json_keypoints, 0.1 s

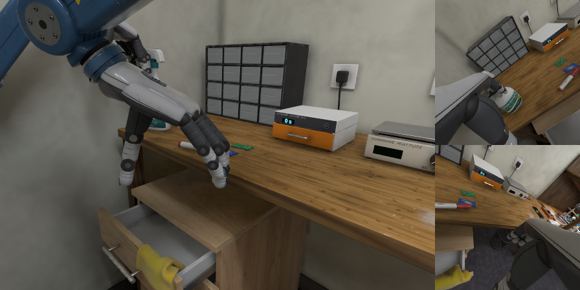R 507 -90 840, 3 -2 -100, 77 -64 3, 136, tips 21 -14 176, 30 147 178, 6 147 178, -18 148 173, -40 146 147. L 626 302 987, 0 0 -100, -100 0 0, 136, tips 21 15 175, 30 -148 177, 6 -149 178, -18 -150 173, -40 -147 146. Camera 259 -437 1029, 69 66 -31, 69 -72 2
{"right": {"points": [503.5, -88.3, 959.7, 446.7, -40.3, 837.3, 566.7, -140.4, 842.2], "thumb": [20.9, -13.5, 175.8], "index": [30.0, 146.7, 177.6], "middle": [5.6, 146.9, 177.9], "ring": [-17.8, 148.3, 173.0], "little": [-39.8, 145.6, 146.6]}, "left": {"points": [625.4, 302.2, 1106.7, 547.4, 302.0, 986.6, 703.7, 302.0, 986.8], "thumb": [21.3, 15.4, 175.3], "index": [29.9, -148.5, 177.0], "middle": [5.7, -149.0, 177.9], "ring": [-17.8, -149.9, 172.6], "little": [-39.9, -147.0, 145.9]}}

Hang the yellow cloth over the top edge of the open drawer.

{"right": {"points": [499.3, -103.4, 969.8, 439.1, -59.5, 847.5, 565.8, -151.0, 852.3], "thumb": [21.0, -14.9, 175.0], "index": [30.0, 148.1, 176.6], "middle": [5.6, 148.9, 177.9], "ring": [-17.8, 150.3, 173.0], "little": [-39.7, 147.6, 145.6]}, "left": {"points": [625.5, 301.9, 1106.7, 547.4, 302.0, 986.6, 703.7, 302.1, 986.7]}}
